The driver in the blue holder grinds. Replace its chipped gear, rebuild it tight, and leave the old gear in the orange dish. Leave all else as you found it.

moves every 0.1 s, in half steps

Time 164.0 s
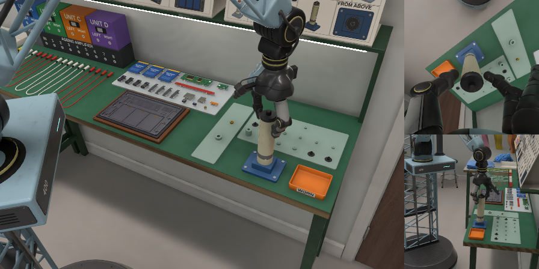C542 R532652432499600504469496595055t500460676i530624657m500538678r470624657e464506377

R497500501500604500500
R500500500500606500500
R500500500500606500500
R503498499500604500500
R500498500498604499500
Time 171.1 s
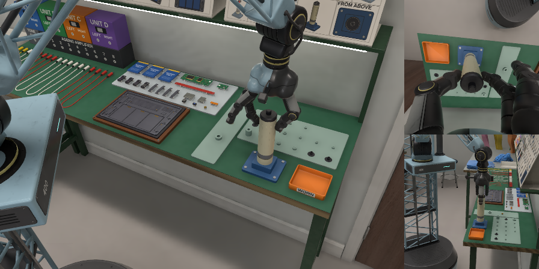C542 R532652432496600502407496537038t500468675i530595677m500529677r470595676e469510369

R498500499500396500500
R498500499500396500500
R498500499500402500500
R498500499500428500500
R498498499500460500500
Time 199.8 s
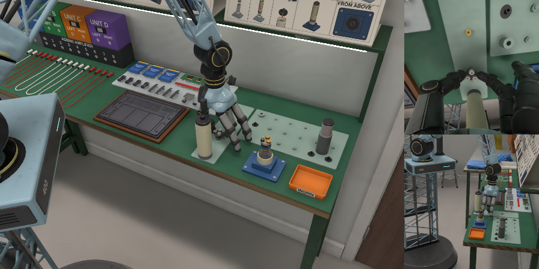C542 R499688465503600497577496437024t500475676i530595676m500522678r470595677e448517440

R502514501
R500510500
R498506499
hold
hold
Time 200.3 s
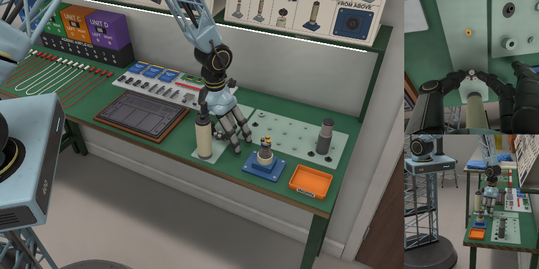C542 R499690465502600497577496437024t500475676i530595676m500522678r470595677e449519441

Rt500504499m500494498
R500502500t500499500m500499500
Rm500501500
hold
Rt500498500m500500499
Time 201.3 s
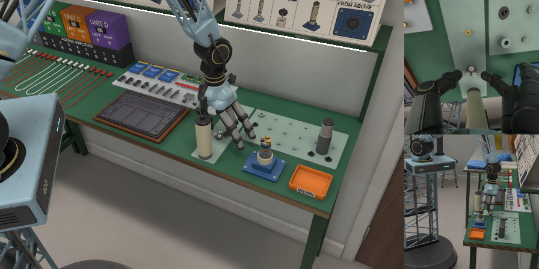C542 R499683465503600497578496437042t500466676i530611668m500532678r470610668e447515440

R515402484500490500500i500514489r500516489
R530394471500482500500i500510492r500510492
R551402451501472503500i500507494r500506495
R564418437501464503500r500504496
R576438424500456504500
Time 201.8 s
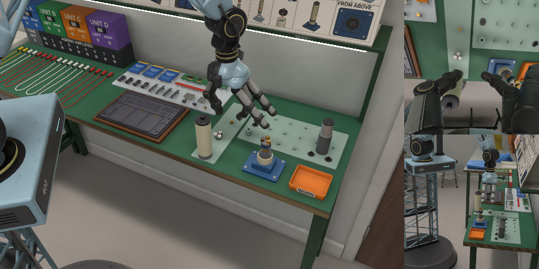C542 R510660454503600499590497456043t500466676i530621660m500532678r470622660e442502423

R581454421500452504500i500504496
R582472420500452504500i500505496r500503497
R578488423501454503500
R566502433499462502500r500503497
R552510447499470502500i500501499
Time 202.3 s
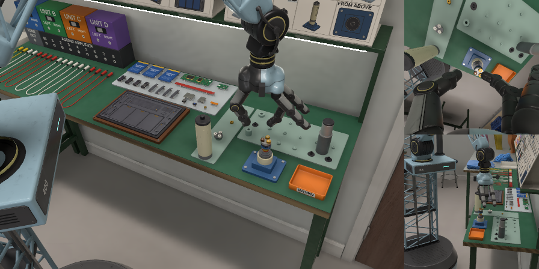C542 R528655436500600499600500493043t500466676i530625657m500532678r470620661e453502406

R534514468500480500500
R520514480500488500500r500503497
R510508491500494500500
Rr500503497
R501502498r500503497
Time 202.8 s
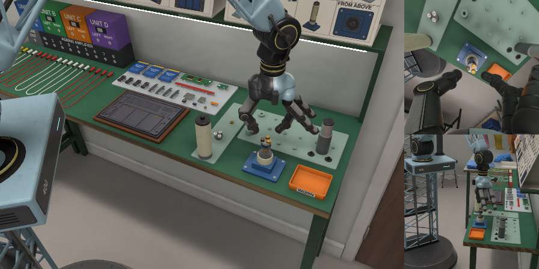C542 R532658432500600500600500501043t500466676i530625657m500532678r470618663e458505403

Rr500503497
Rr500503497
hold
Rr500505496
R500500500t500497501m500503501r500504497
Rt500485505m500517505r500505496
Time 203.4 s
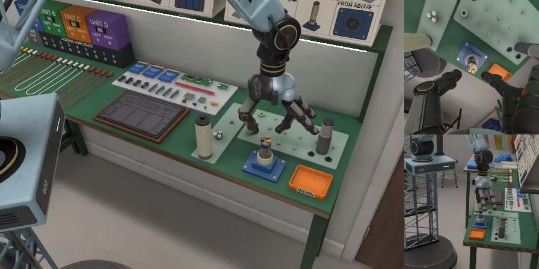C542 R532658432500600500600500501046t500465676i530625657m500533678r470619662e458505403

Rt500462506m500534505r500505495
Rt500448500m500548500r500505495
Rt500456496m500542496r500505496
Rm500526495r500503497
Rt500488496r500505496
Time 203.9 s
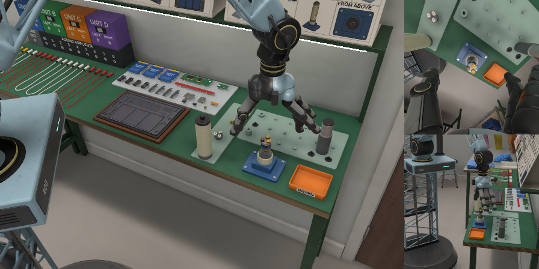C542 R532658432500600500600500501153t500411678i530625657m500589679r470622659e458505403

hold
hold
R500500500500496500500t500502499m500497500
R500502500500492500500t500506499m500493499
R498502499500484500500t500509499m500491499
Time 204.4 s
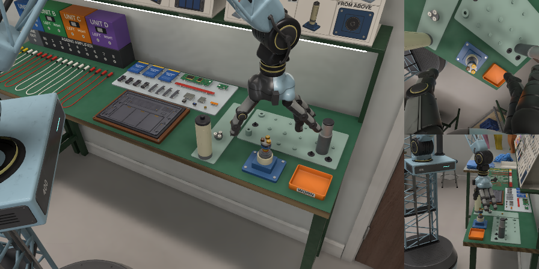C542 R532658432500600499600500504148t500413676i530625657m500584679r470625657e458505403

R498504499500478500500t500509499m500490499
R498504499500470500500t500510500m500490500
R497508501500462500500t500508500m500490500
R497508501500458500500t500507500m500490500
R498508499500456500500t500506500m500489500
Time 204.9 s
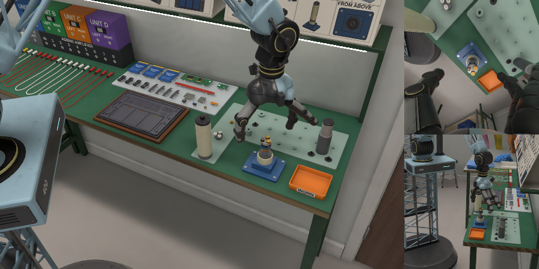C542 R532660432500600499594500534120t500426676i530625657m500568678r470625657e460506400

R497506501500456500500t500506499m500489500
R498506499500456500500t500507499m500489500
R497506501502456501500t500508499m500489500
R496506499502456501500t500508500m500489500
R496508499500456500500t500509500m500488498
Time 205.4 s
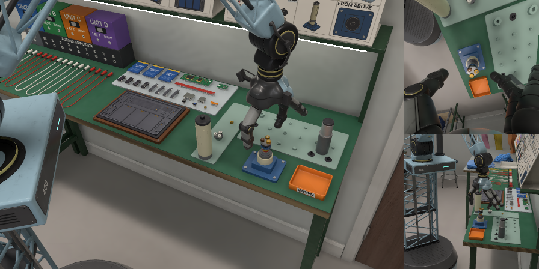C542 R531661432500600500574500568093t500436676i530625657m500551678r470625657e462507395

R498508499500456500500t500509500m500488492
R497508503500456500500t500509500m500489488
R498508499500456500500t500509500m500490485
R496508499500456500500t500509500m500491490
R496508499500456500500t500510495m500490494
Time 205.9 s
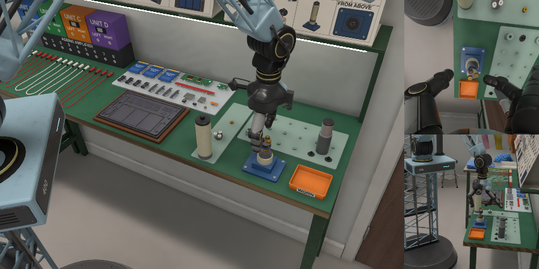C542 R530663432500600500542500591062t500449676i530625657m500533661r470625657e465508391

R498508499500456500500t500511490m500490498
R497506501500458500500t500511486m500490500
R498506499500460500500t500510486m500495500
R497506501500464500500t500510491m500495500
R498504499500472500500t500508496
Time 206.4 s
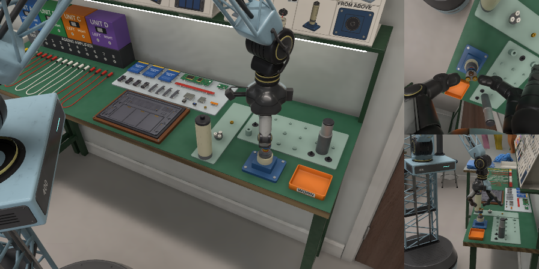C542 R530665432500600500508500600033t500466658i530625657m500522660r470625657e467510386

R498504499500480500500t500507499m500497500
R498502499502488501500t500505501
R498502499502492501500t500506501
R500506500t500505500
R500512500t500505500
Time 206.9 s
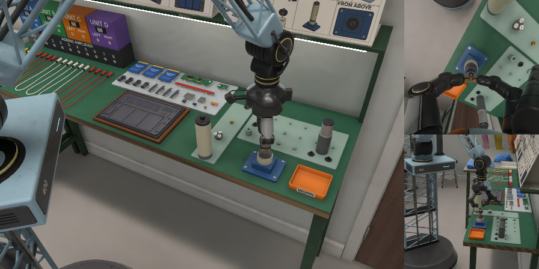C542 R529666432500600500499500600023t500474658i530625657m500520660r470625657e468510385

R500514500t500501499m500498499r500499500
R500514500t500502498i500497503m500494497r500496503
Rt500502500i500500499m500501500r500501500
R500504500t500502500i500499500m500499500r500501500
R500502500t500501501i500502498m500503502r500502499
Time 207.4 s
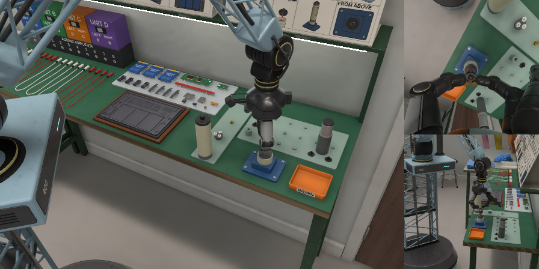C542 R530669432500600500500500600018t500477657i530623658m500518659r470625657e470512385

Rm500502501
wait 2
Rt500502500m500498500
R500498500500502500500t500505500m500495500
Rt500505500
Rt500504500m500495500
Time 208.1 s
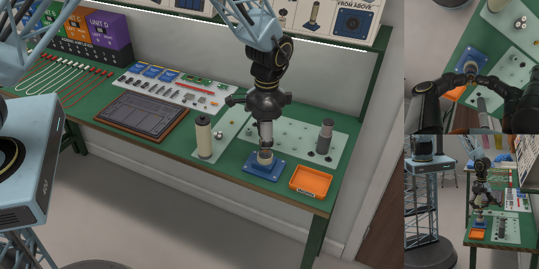C542 R530669432500600500501500600012t500481658i530625656m500516660r470625657e470512385

Rt500504500m500495500
Rm500495500
Rt500504500m500495500
Rt500504500m500495500
Rt500500499i500499501m500498499
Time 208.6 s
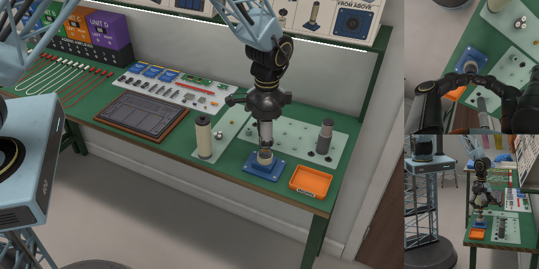C542 R530668432500600500500500600004t500485659i530625656m500511661r470625657e470512385

Rt500502498i500495505m500495497r500497502
R501494498i500493506m500495496r500495505
R501482498500502500500t500504498i500493506m500495497r500494505
R512468492500514500500i500493505m500494497r500496503
R527462485500532500500i500492506m500493497r500495504
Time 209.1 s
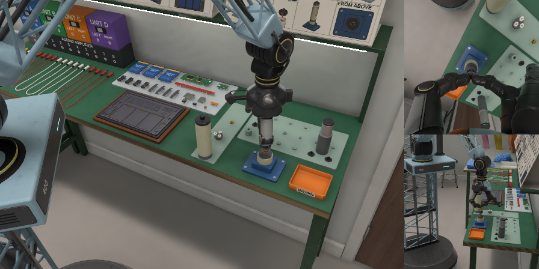C542 R530665432500600500504500600003t500484658i530617663m500510660r470617663e468510385

R554466471503560499500t500505497i500492506r500492506
R572472461505582498500t500506497i500492505m500492496r500492506
R585484455505598498500i500492505r500495504
R586498453505602498500i500493504r500497502
R585526455504600495500i500492504
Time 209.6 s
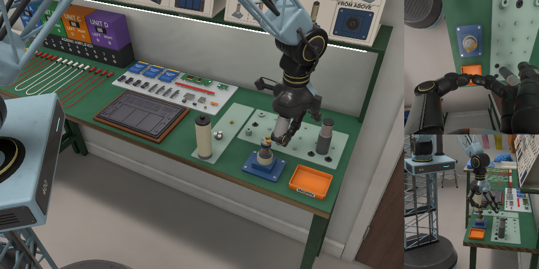C542 R547660422502600503567496574003t500484658i530605671m500510660r470608670e469511386

R581548456504594495500
R565578465502578494500i500494503
R549596472500558494500i500494503
R527596485500536496500
R515580493500518496500
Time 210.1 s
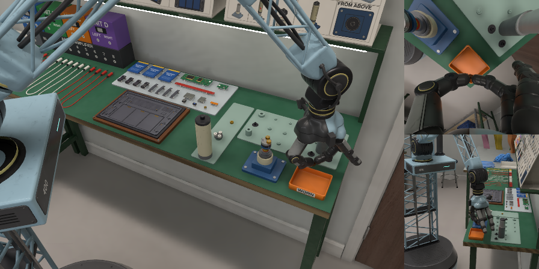C542 R563678414507600501598493521003t500484658i530596676m500510660r470605672e480526393

R503558497501506498500
R500538500
R500520500501500498500
R500508500
hold
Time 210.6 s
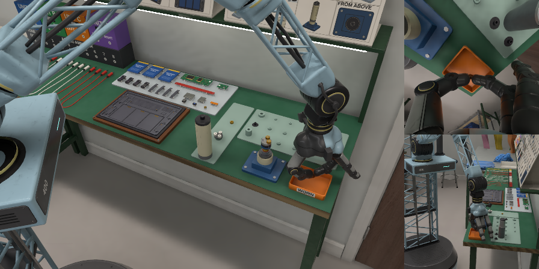C542 R563687414508600501598492518003t500484658i530595677m500510660r470605672e484531394

hold
R502514501
R502526501
R502534501
R502528501
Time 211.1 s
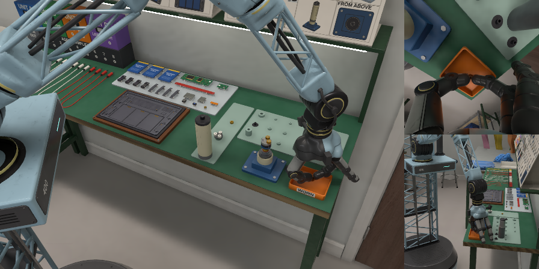C542 R564691414508600501598492518003t500484658i530595677m500510660r470605672e485534394

R500518500
R498510499
hold
R498500499
hold
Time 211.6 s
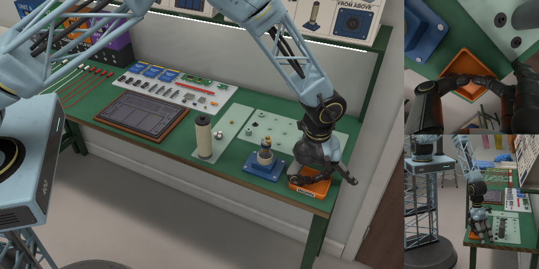C542 R564694414508600502598492518003t500484658i530595676m500510660r470605672e486536395

hold
Rt500503498m500496498r500501499
Rt500499500m500499500r500501500
Rm500501500r500501500
R500498500t500499500
R500486500t500498500m500502500
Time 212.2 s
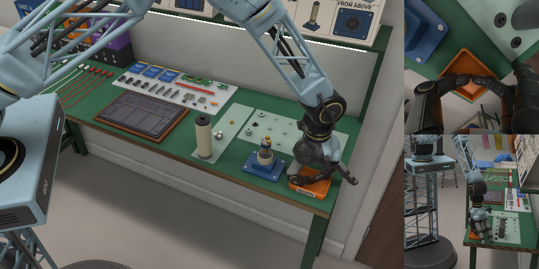C542 R564694414508600502598492518004t500484658i530595676m500511660r470605672e486536395

R499470502t500498500m500502500
R499442504500502500500t500496500i500509496m500506500r500506496
R495416509t500498500i500517491m500505500r500508495
R486392520500508500500i500521487r500513490e450430502
R472382534499514502500i500518487r500509494e439426513
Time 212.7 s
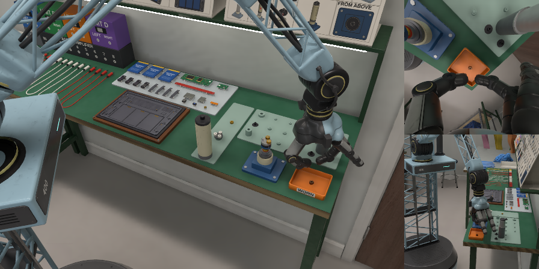C542 R562675417508600501599491514013t500481658i530613667m500516660r470613666e479525395

R455394558499524504500i500512490r500509493e433430535
R443416579499530504500i500508493r500509492
R430450595499536504500t500501500i500505496r500507494
R423478601500540506500
R419504602500542506500i500502499
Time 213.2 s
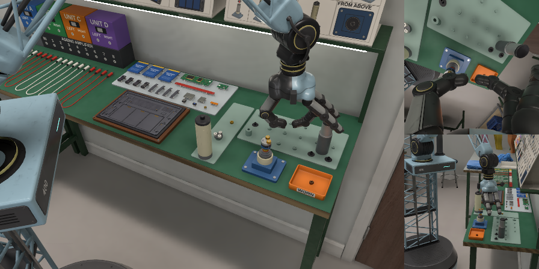C542 R546660438505600499599495485012t500481658i530624657m500517661r470624657e464512408

R421518603500542504500
R421530603500540504500
R423538601500538504500
R425548598500538504500
R425554596501538503500
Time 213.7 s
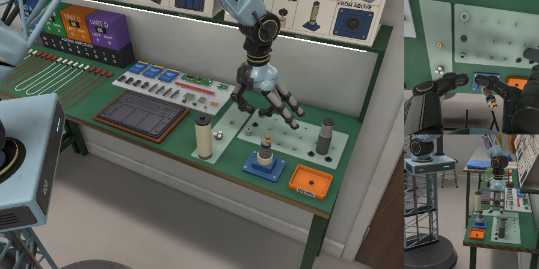C542 R526669463502600498588498452012t500481658i530625657m500517661r470624657e455514427

R429560591501536503500
R434562584502534501500
R446560569502528501500
R459554553502520501500
R474542535502512501500
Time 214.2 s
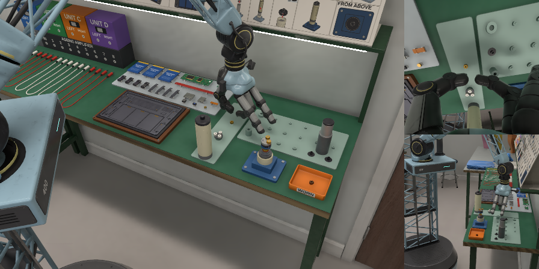C542 R513684481500600499573499432012t500481658i530625657m500517661r470624657e451523444

R484532520502508501500
R493516508
R497508501
hold
hold
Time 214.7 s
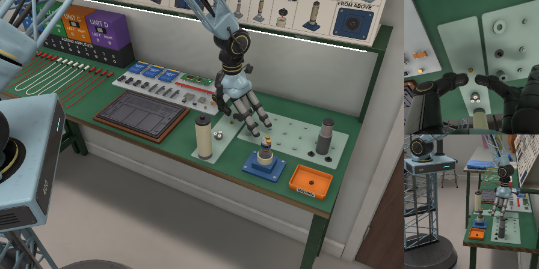C542 R511687483500600500571500430012t500481658i530625657m500517661r470624657e451526447

hold
R500506500t500498500m500501500
R499516504m500502500
R499528504
R499530502
R500526500
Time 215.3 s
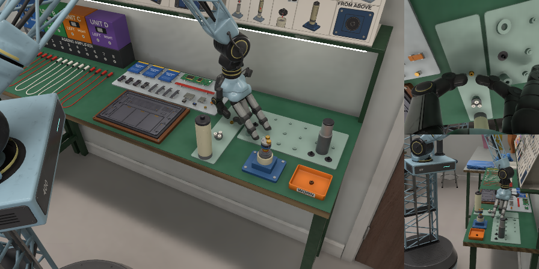C542 R511692483500600499571500430016t500480658i530625657m500518661r470624657e452529449

R502518501
hold
R500502500
hold
hold
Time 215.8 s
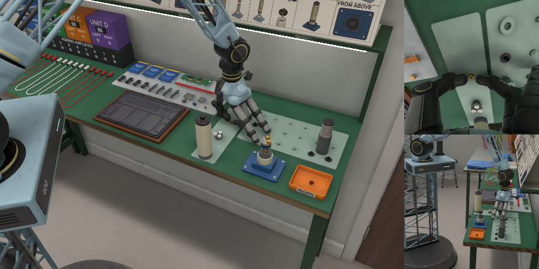C542 R511694483500600500571500430016t500480658i530625657m500519661r470624657e453531449

R500500500
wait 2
Rt500504499m500496499
Rt500506499m500494499
hold
Rt500504500m500495500
Rt500503500m500495500
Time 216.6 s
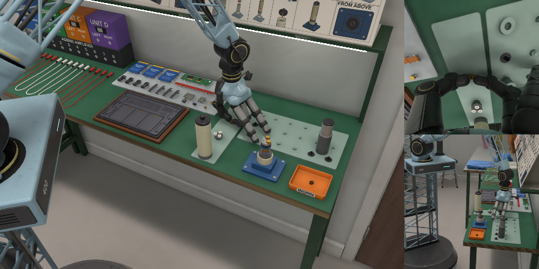C542 R511694484500600500571500430005t500485657i530625657m500513660r470624657e453531449

Rt500503500m500495500
Rt500500499m500498498
Rt500502498i500497503m500495497r500495504
Rt500503497i500492507m500493495r500493506
Ri500492507r500492506
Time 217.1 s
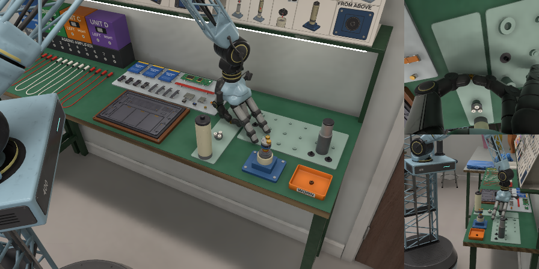C542 R511694484500600500571500430004t500485658i530622660m500511660r470621660e453531449

R501494498t500505497i500491507m500493496r500492506
R501484498i500491507m500493497r500492506
R501466498i500493505r500492505
R501444496500502500500i500494504r500492505
R506422485500508500500i500497502r500492505
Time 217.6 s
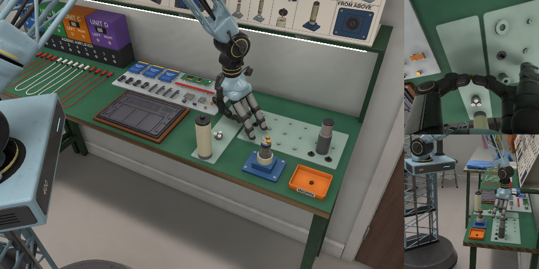C542 R511688483500600500571500430003t500485658i530609669m500511660r470608669e451526448

R511404466500514500500i500496502r500492505
R519400445499522502500i500496502r500492505
R526406426499532502500i500496502r500493504
R533424412499540502500i500495503
R538438399500544500500
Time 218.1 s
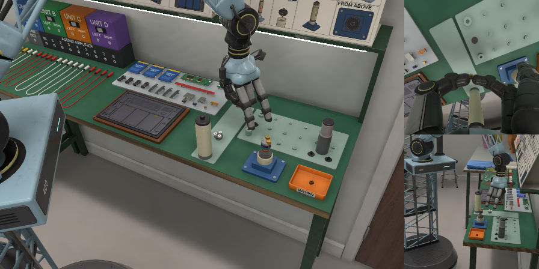C542 R516665469500600500554500416003t500485658i530603673m500511660r470598676e444511437

R540456389499548502500
R541470385499550502500
R540486387499548502500
R540498393498546499500
R534512410498540499500
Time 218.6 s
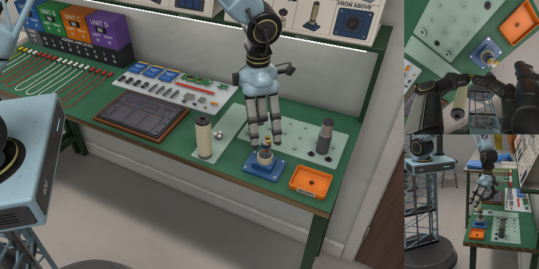C542 R526659441500600501515501401003t500485658i530600674m500511660r470597676e447507426

R525526434498530499500
R514532458498518499500
R505530481
R501520496500502500500
R499512502
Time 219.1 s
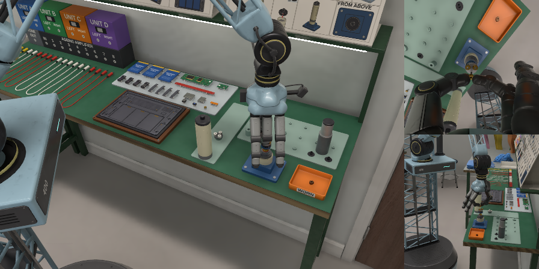C542 R530665432500600500500500400003t500485658i530600674m500511660r470597676e452510425

hold
hold
hold
hold
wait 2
R501502498
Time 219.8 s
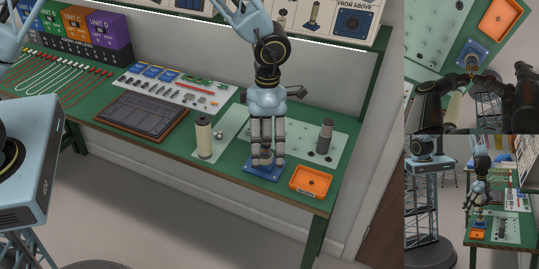C542 R530666432500600500500500400003t500485658i530600674m500511660r470597676e452510426

R501502496
hold
hold
hold
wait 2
R500506500
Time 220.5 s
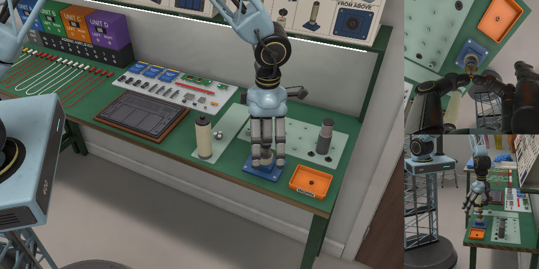C542 R530666431500600500500500400003t500485658i530600674m500511660r470597676e453511425

R500514500
R500514500
R500510500
hold
hold
